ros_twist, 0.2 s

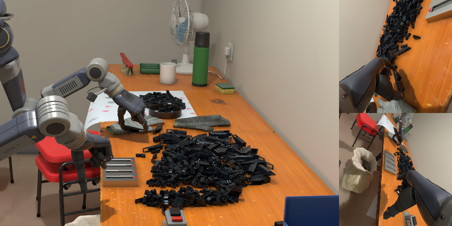R 405 -320 843, 26 3 -97, 41 90 14, 72, tips 15 -12 123, 16 105 124, 6 43 74, -9 40 67, -21 39 59. L 534 202 795, 17 31 -94, -87 50 1, 47, tips 15 -5 124, 15 -90 126, 6 -44 66, -10 -41 59, -21 -40 54. Base. Camera 413 -1566 1377, 13 95 -28, 99 -12 4

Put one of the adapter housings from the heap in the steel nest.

right_twist: {linear: {x: 0.000, y: 0.000, z: 0.000}, angular: {x: 0.00, y: 0.00, z: 0.00}}
right_gripper: {position: 0.072}
right_thumb: {thumb_x: 0.000, thumb_y: 0.000, thumb_z: 0.000}
right_index: {index_x: 0.000, index_y: 0.000, index_z: 0.000}
right_middle: {middle_x: 0.000, middle_y: 0.000, middle_z: 0.000}
right_ring: {ring_x: 0.000, ring_y: 0.000, ring_z: 0.000}
right_little: {little_x: 0.000, little_y: 0.000, little_z: 0.000}
left_twist: {linear: {x: -0.023, y: -0.056, z: 0.042}, angular: {x: -0.65, y: 0.38, z: -0.08}}
left_gripper: {position: 0.032}
left_thumb: {thumb_x: 0.000, thumb_y: 0.000, thumb_z: 0.000}
left_index: {index_x: 0.000, index_y: 0.000, index_z: 0.000}
left_middle: {middle_x: 0.000, middle_y: 0.000, middle_z: 0.000}
left_ring: {ring_x: 0.000, ring_y: 0.000, ring_z: 0.000}
left_little: {little_x: 0.000, little_y: 0.000, little_z: 0.000}
cmd_vel: {linear: {x: 0.000, y: 0.000}, angular: {z: 0.00}}
